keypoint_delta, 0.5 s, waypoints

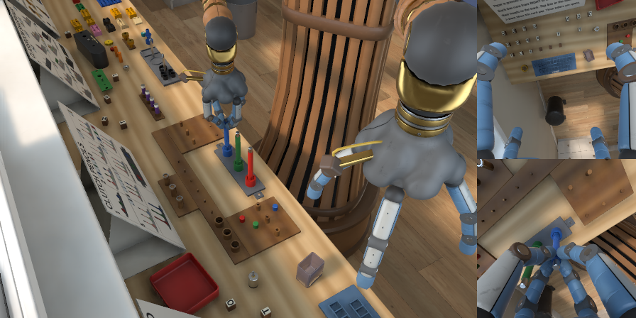R -54 881 1006, 0 100 0, 80 0 60, 10, tips 0 -15 178, 14 0 179, 0 14 178, -15 0 178. L 203 539 406, 0 100 0, -89 0 45, 195, tips 0 110 179, 110 0 179, 0 -110 179, -110 0 179. Camera 1020, -1 72 70, 100 2 0

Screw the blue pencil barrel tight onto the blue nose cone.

R501500498504501526494501475t500508495i486500492m500487492r513501492 L500500500500501499500500499
